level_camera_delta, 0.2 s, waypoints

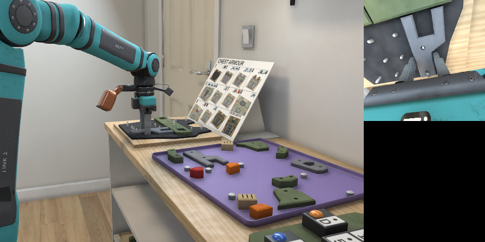R -126 299 1269, 0 100 0, 36 0 -93, 42. Base. Camera 333, 0 21 98, 100 0 0

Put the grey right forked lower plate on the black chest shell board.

R500500500500501500505 B500501500
